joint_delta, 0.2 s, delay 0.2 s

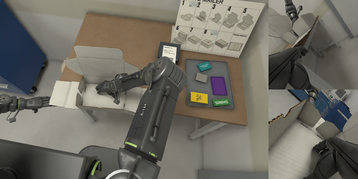R joints 91 14 -146 90 39 7 46, 448 -14 813, 1 3 -100, 13 99 3, 81, tips 13 -9 103, 17 86 105, 3 86 105, -11 87 102, -24 85 87. L joints -8 63 -35 86 136 -40 -111, 331 306 745, 12 -27 -96, -38 88 -29, 81, tips 13 31 89, 17 -110 89, 4 -110 91, -11 -111 88, -26 -103 72. Torso joints 783. Base. Camera 124 -215 1652, 41 6 -91, 17 -98 1

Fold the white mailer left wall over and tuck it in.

R492491491485500506503487t496506501m500485502r500500500l500501500 L488609508655483564610500t500500500i500501501r500500500l500498498 B500500500
